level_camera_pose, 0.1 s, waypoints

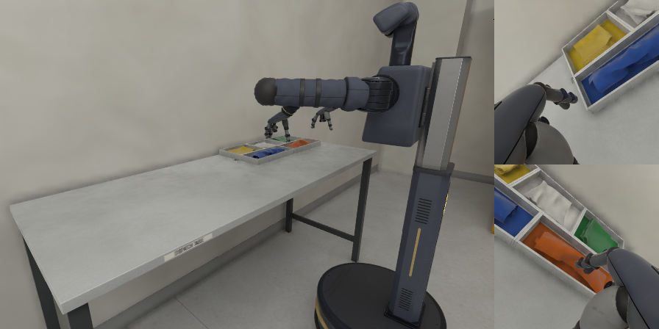R 437 255 1607, 0 100 0, -73 0 69, 96, tips 15 -12 123, 24 105 125, 6 106 125, -10 40 66, -21 39 60. L 148 256 1301, -1 100 0, 73 1 -68, 96, tips 15 12 123, 24 -106 124, 6 -106 125, -10 -41 66, -22 -39 60. Base. Camera 1211, 0 29 96, 100 0 0
R609564652500600500427500569096t500500500i500500500m500500500r500500500l500500500 L537564575499600500573501432096t500500500i500500500m500500500r500500500l500500500 B500500500

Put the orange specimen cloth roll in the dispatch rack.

R614563645499600500427500569096i500501500r500501499 L538563564500600500577500437096 B499500500
